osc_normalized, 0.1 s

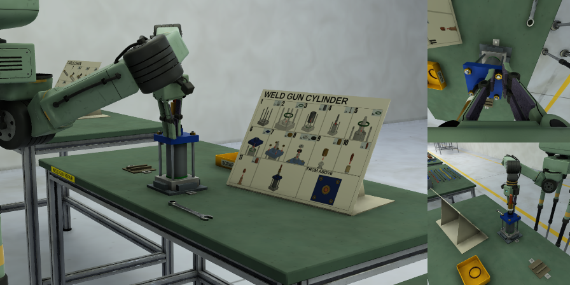R 629 29 171, 11 11 -99, -99 -10 -12, 13. Base. Camera -193 -1353 408, 56 81 -17, 82 -57 0

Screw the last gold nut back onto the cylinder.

[-0.003, 0.000, -0.001, 0.022, 0.022, -0.165, 0.62, 0.000, 0.000, 0.000]
